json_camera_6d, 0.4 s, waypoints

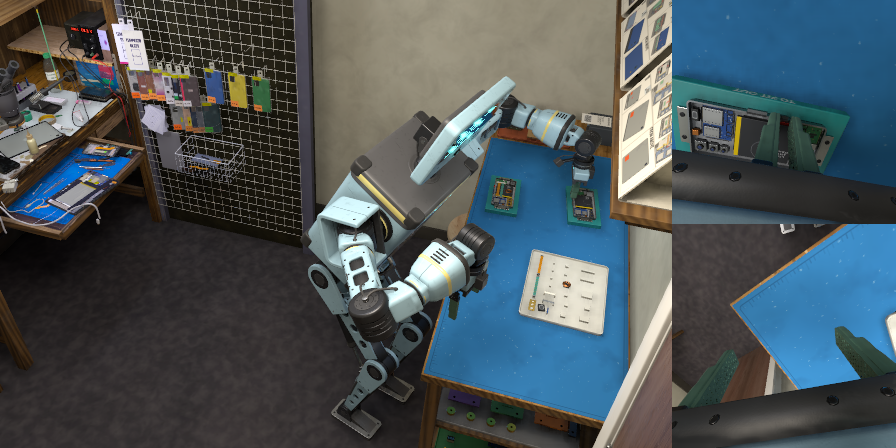R 336 201 1730, 0 76 65, 61 -51 60, 110. L 844 -110 2347, 0 77 64, 23 -62 75, 11. Base. Camera 2329, 0 -76 -65
{"right": {"position": [0.336, 0.201, 1.730], "rotation": [-0.790, -0.397, 0.467, 0.613, -0.511, 0.603], "gripper": 0.110}, "left": {"position": [0.844, -0.110, 2.347], "rotation": [-0.972, -0.150, 0.181, 0.235, -0.622, 0.747], "gripper": 0.011}, "base": [0.000, 0.000, 0.000]}

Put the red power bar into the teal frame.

{"right": {"position": [0.336, 0.201, 1.730], "rotation": [-0.790, -0.397, 0.467, 0.613, -0.511, 0.603], "gripper": 0.110}, "left": {"position": [0.843, -0.108, 2.348], "rotation": [-0.972, -0.150, 0.180, 0.235, -0.622, 0.747], "gripper": 0.009}, "base": [0.000, 0.000, 0.000]}
